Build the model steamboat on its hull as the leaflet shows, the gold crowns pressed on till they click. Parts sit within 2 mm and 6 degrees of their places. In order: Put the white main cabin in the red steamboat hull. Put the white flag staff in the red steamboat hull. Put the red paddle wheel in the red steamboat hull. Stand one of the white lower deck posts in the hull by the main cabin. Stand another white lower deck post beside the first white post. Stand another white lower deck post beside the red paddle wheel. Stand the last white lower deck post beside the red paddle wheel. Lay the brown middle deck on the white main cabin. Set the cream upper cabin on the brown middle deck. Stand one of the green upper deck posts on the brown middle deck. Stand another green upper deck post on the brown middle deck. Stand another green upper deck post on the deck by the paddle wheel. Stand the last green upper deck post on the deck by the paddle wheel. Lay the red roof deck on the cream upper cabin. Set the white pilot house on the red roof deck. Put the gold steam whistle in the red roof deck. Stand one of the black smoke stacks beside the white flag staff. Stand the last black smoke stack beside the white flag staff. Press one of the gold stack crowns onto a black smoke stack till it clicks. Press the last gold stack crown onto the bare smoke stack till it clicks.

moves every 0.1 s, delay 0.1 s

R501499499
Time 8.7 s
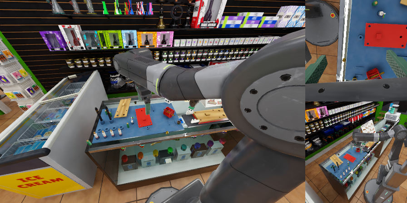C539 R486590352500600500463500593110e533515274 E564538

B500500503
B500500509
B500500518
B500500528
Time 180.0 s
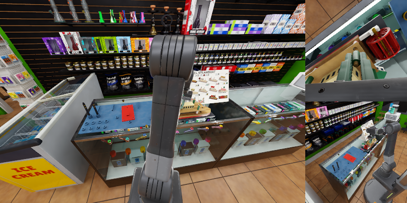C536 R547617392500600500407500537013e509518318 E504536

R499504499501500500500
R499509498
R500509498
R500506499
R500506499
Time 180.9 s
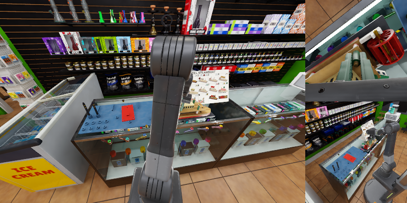C536 R547623392500600500407500537013e510518320 E504536

hold
R499499500500500500514
R499499500500500500509
R499500499
hold
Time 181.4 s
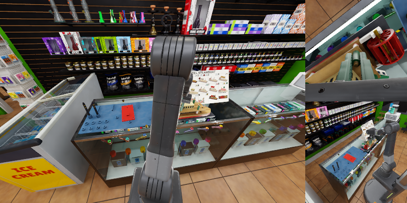C536 R547623392500600500407500537021e510519320 E504536

hold
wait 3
R500489499
R499479499
R497474499
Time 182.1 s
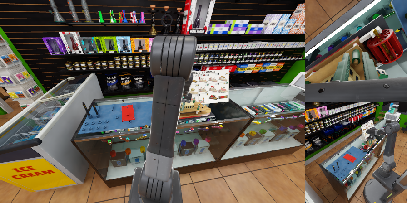C536 R547620392500600500407500537022e510518319 E504536

R493477500500501500500
R482483501500505500500
R470490502500509500513
R458498503500512500500
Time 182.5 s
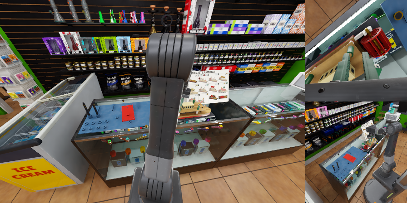C536 R541612393500600500409500541022e508517315 E504536

R451505504500513500500
R448510504500514500500
R448512504500515500500
R448513504500515501500
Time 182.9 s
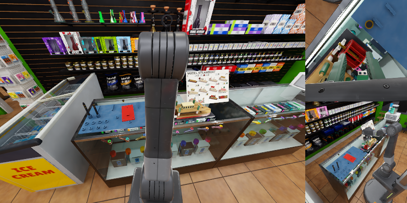C536 R521614395501600500419501558035e503516313 E504536

R448513504500514501500
R448513504500514501500
R447513504501515500500
R448512504501515500500
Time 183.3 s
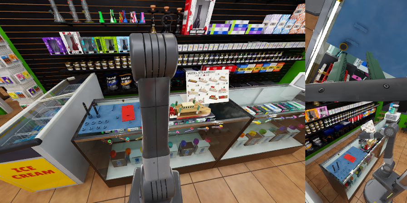C536 R499620397501600500433501574035e497517315 E504536

R448512504500515501500
R448513504500515501500
R448513505500514501500
R449512504501514501500
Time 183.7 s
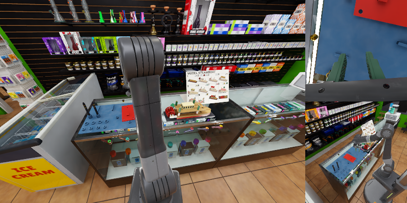C536 R476625399501600500451501587035e490519320 E504536

R450512504501514501500
R453513503500514501500
R459513504500512501500
R472513503500508501500
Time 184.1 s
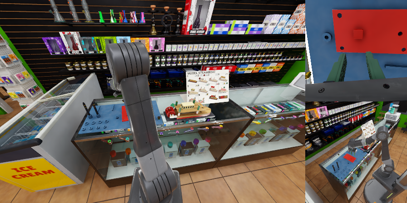C536 R456631401501600500470500595035e480522325 E504536

R484512501500505501500
R493507499
R498502499501501500500
hold
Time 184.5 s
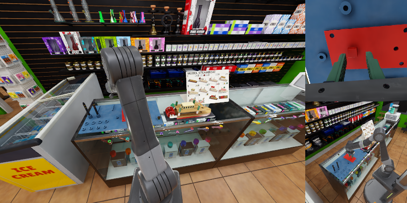C536 R449635401500600500477500597035e475525329 E504536

hold
hold
hold
R503499499
hold
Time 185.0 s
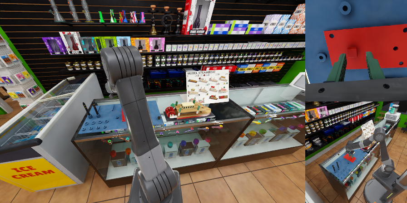C536 R449635402501600501477500597035e475525329 E504536

hold
hold
R502507495503500501500
R502515492506499502500
R501516494505499502500
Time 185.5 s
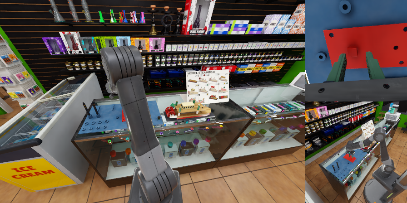C536 R450636401500600502477498597035e476525328 E504536

R501513498
R501508500
hold
hold
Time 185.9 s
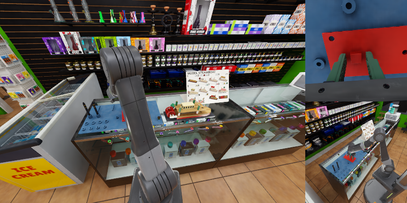C536 R450642400498600506476494597035e475525329 E504536

R500499499500500500474
hold
hold
hold
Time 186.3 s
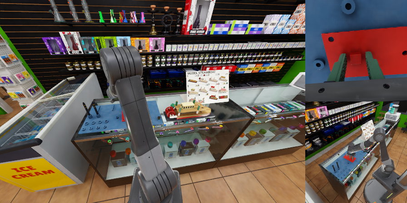C536 R450642400499600506476494597023e475525329 E504536

hold
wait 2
R501495499
R501490499
R501487499
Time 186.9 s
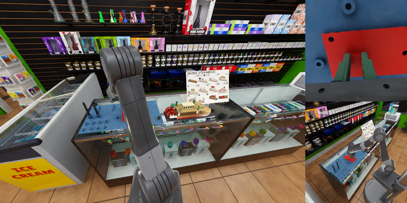C536 R450641400499600506476494597019e475525328 E504536

R501488499
R501492499
hold
hold
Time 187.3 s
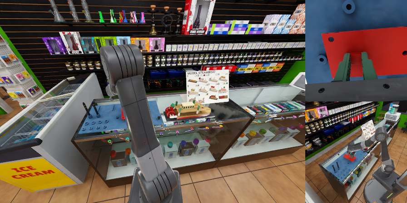C536 R450637400499600506476494597019e476524327 E504536

hold
R501486499500496500500
R501473499500492500500
R504467499500490500500
R509469499500490500500
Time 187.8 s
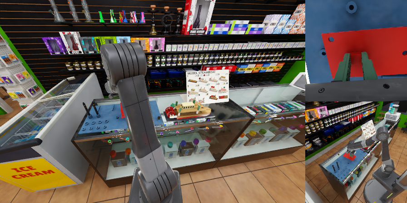C536 R450630400498600506469494595019e478522324 E504536

R518472500500490500500
R526475500499489500500
R535478501499487499500
R543480502499486499500
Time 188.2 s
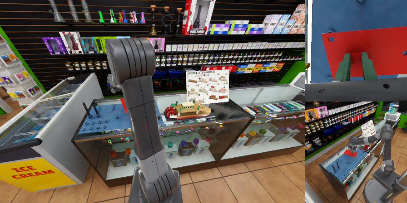C536 R458619400497600505454494589019e484519319 E504536

R550483502499484499500
R554486501500483499500
R556489501500483499500
R557491502499483499500
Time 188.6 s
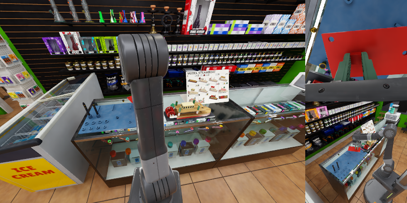C536 R479612401497600504434495575019e491517315 E504536

R557493503499482499500
R557494502500482499500
R557495502500482498500
R557496502500483498500
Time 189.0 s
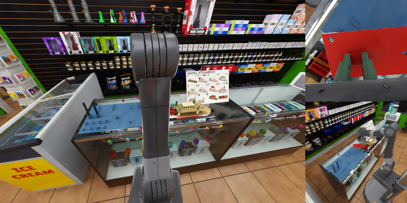C536 R503609402497600502417496555019e498517315 E504536

R557497503499483498500
R558497502499482499500
R558498503500482499500
R557497502500483498500
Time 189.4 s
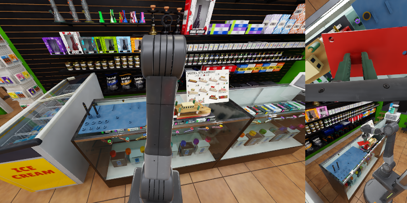C536 R528608403498600500405498532019e503518319 E504536

R556497502500483498500
R557497502500482498500
R557497503500482499500
R554497503500483499500
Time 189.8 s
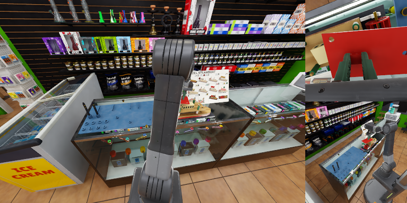C536 R552607404500600500400500506019e511520325 E504536

R546500502500486498500
R536504501501489498500
R521509500501493499500
R509512499
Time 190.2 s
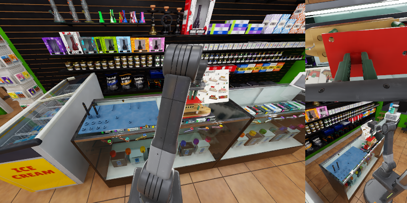C536 R570608405501600500401501487019e519524331 E504536

R502508499500499500500
hold
R499499499
hold
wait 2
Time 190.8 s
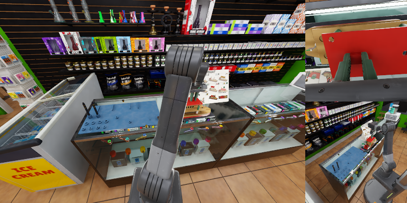C536 R572611405501600500401501485019e521525332 E504536

R498499499
R497499500
R497499499
R498499499
hold
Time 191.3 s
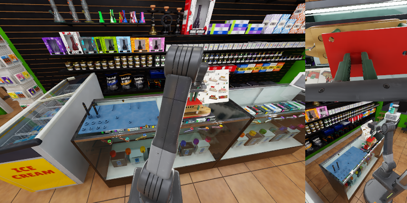C536 R571611405501600500401501485019e521525332 E504536

hold
R500504498500500499500
R500508498
R500508498
R500506498
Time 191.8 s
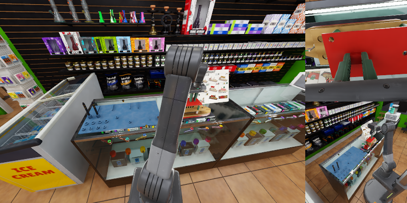C536 R571613405501600500401501485019e521525333 E504536

R500506499
R499506499
R499504499
hold
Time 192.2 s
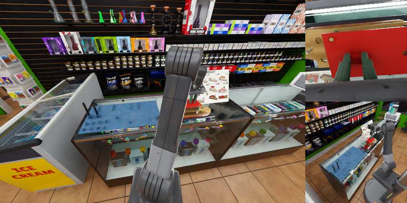C536 R572616405501600500401501485019e521526333 E504536

hold
R499502499500500500515
R499502499500500500508
hold
hold
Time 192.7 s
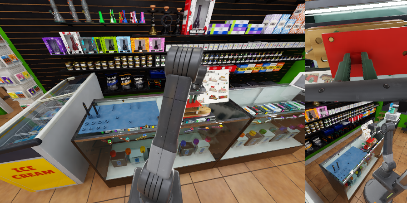C536 R572616405501600500401501485020e521526334 E504536

hold
hold
R499501498500500499500
hold
